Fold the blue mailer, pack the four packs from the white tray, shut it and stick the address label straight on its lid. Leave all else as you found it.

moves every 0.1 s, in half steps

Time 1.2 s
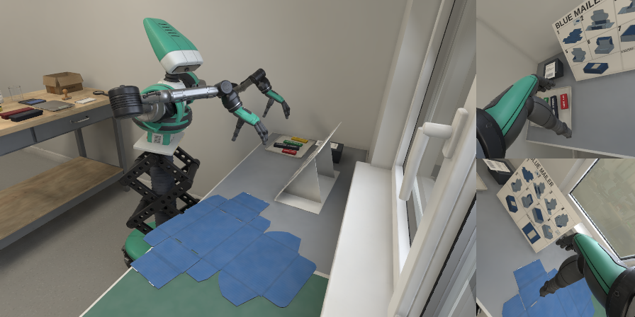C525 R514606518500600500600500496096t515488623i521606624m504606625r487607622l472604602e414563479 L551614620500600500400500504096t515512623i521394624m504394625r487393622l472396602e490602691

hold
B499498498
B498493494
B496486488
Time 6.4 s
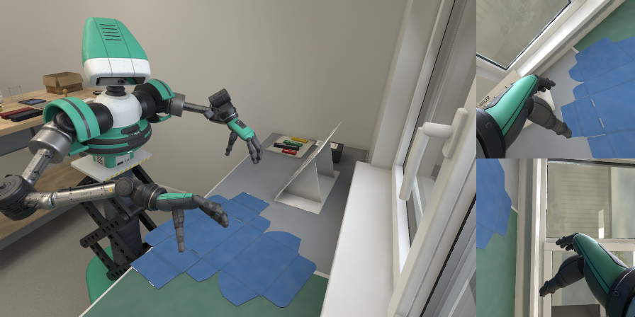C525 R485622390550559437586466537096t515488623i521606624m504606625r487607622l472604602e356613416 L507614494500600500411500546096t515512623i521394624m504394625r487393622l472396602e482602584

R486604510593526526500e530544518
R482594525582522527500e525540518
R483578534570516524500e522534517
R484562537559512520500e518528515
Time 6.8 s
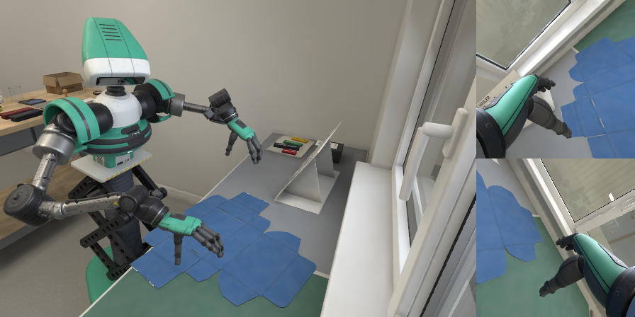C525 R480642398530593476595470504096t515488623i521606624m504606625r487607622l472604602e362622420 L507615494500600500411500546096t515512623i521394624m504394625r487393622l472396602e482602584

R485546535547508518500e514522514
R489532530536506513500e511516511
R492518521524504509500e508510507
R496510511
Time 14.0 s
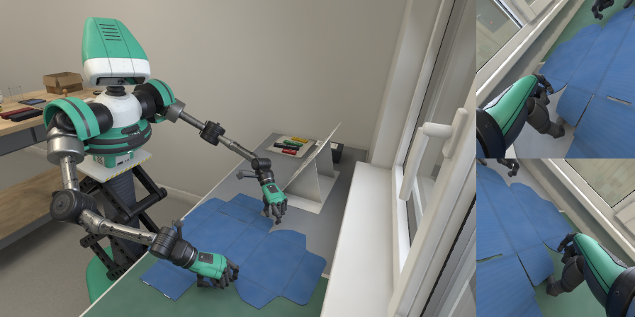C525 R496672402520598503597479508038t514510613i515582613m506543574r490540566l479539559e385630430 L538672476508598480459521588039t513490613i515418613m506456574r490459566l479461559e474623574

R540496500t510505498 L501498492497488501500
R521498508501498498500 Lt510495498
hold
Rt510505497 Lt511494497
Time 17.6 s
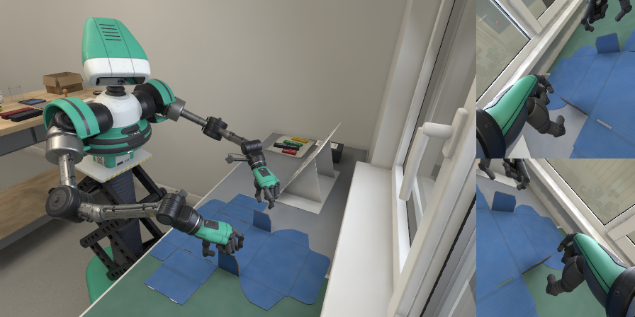C525 R495652410521598502597479511036t514512612i515582613m506543574r490540566l479539559e385625427 L529652474510598481455521587037t515489612i515418613m506456574r490459566l479461559e477618578

R415512442 L498512606502502501500
R414514440 L498514606
R413520442 L497520604
R415526447 L494528600
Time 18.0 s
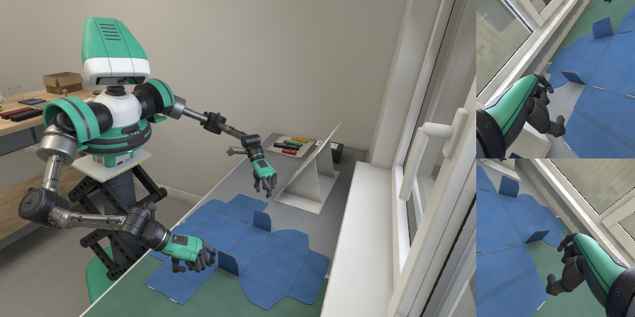C525 R476656398521598502597479511036t514512612i515582613m506543574r490540566l479539559e369625422 L529656497510598481456521587037t515489612i515418613m506456574r490459566l479461559e474619599

R418536452 L491536597
R418544456 L490544595
R435552467 L490550573
R469558486 L493558536
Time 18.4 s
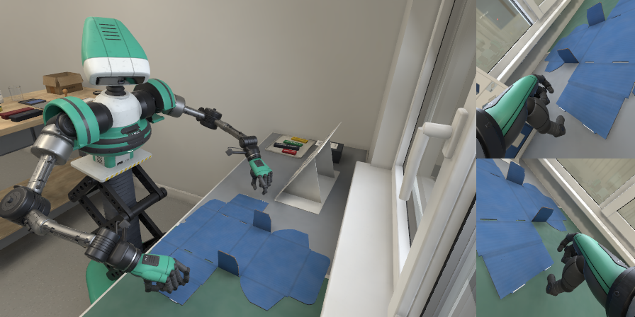C525 R461666390521598502597479511036t514512612i515582613m506543574r490540566l479539559e355626422 L527665514510598481456521587037t515489612i515418613m506456574r490459566l479461559e468619615

R494552498 L498552506
R504528501 L500530496
hold
R499498502
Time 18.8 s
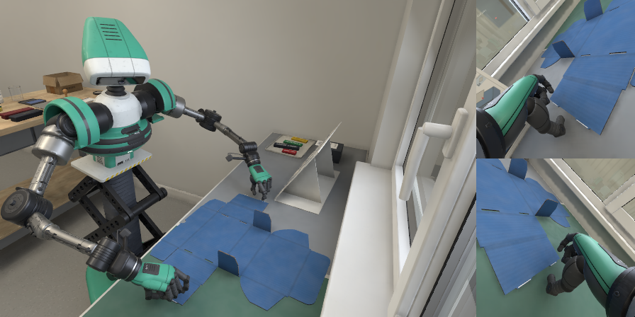C525 R462671390520598503597479511036t514512612i515582613m506543574r490540566l479539559e355628423 L527671513509598481456521587037t515489612i515418613m506456574r490459566l479461559e467621615

hold
hold
R500502500
R500508504 L499506497
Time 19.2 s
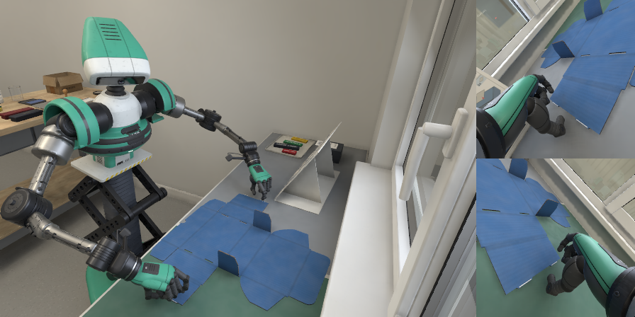C525 R461671390520598503597480511036t514512612i515582613m506543574r490540566l479539559e355628423 L527671514509598482456521587037t515489612i515418613m506456574r490459566l479461559e467621615

R502512511 L497512497
R502510511 L496514494
R503506508 L496508494
R505504508 L495504492
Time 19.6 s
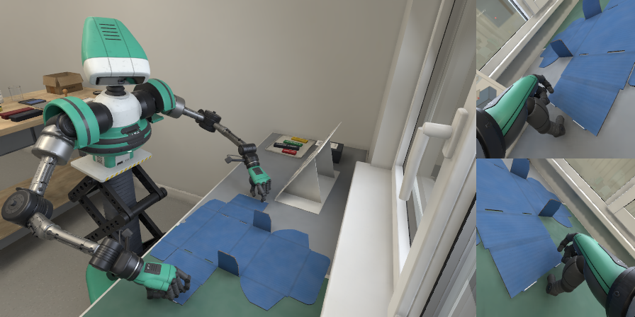C525 R462673393520598503597479511036t514512611i515582613m506543574r490540566l479539559e355629424 L526673513509598482456521587036t514488612i515418613m506456574r490459566l479461559e467622614

R507504511t501499501 L493504489
R507504511 L494504487
R507504511t502499501 L494504487t502501501
R506504513 L492504486
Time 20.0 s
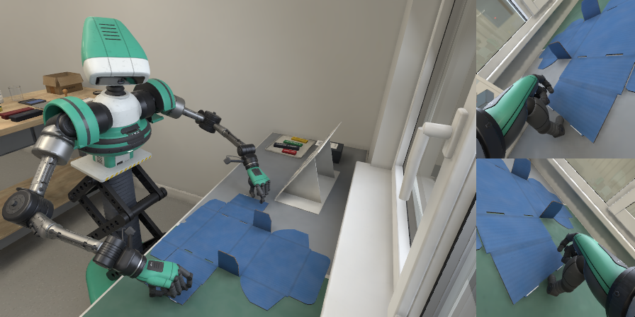C525 R463673395520598502597480512037t512511612i515582613m506543574r490540566l479539559e355629424 L525673510509598482456520588037t513489612i515418613m506456574r490459566l479461559e467623613

R508506514t504499501 L493504485t503501501
R507506511 L494506487
Rt507500501 Lt506499500
R505508508t508501500 Lt508498500
Rt509502500
R505506508t510502500 L495506492t509498500
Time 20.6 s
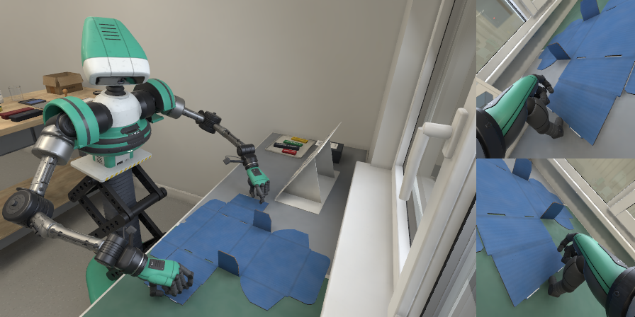C525 R463673395520598502597480512038t510510613i515582613m506543574r490540566l479539559e356629424 L525673510509598483456520588038t511490613i515418613m506456574r490459566l479461559e467623612

R505496510t511502500 L495496490t510498500
R506486513t512503500 L493484489t511497499
R507470515t512504499 L490470486
R509458521t513505498 L486458480t512496498
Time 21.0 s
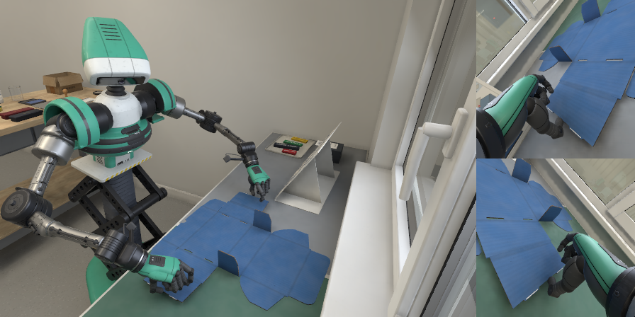C525 R464669396520598501597480512039t510508614i515582613m506543574r490540566l479539559e355628423 L525669509510598483457520588039t510491613i515418613m506456574r490459566l479461559e468622612

R515454529t513506498 L482452470t513495498
R520456537t514506497 L478452462
R524460545t516507497 L473456451t514494498
R527468549 L472464449t515495498
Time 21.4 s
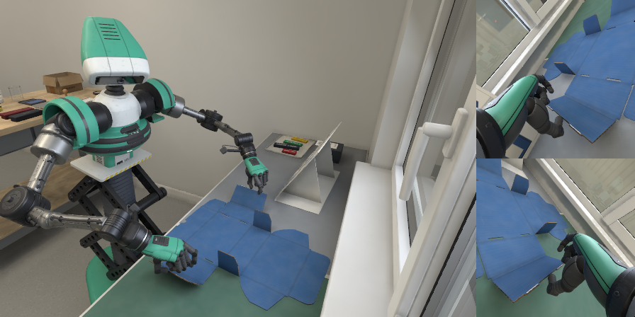C525 R467657402520598501597480513034t515514611i515582613m506543574r490540566l479539559e356626422 L521657503510598482457520588035t513487611i515418613m506456574r490459566l479461559e470620610

R521488536 L481486461t514496499
Rt509500500 Lt511499500
Rt505498501 Lt508501501
Rt503496502 L496508499t503503502
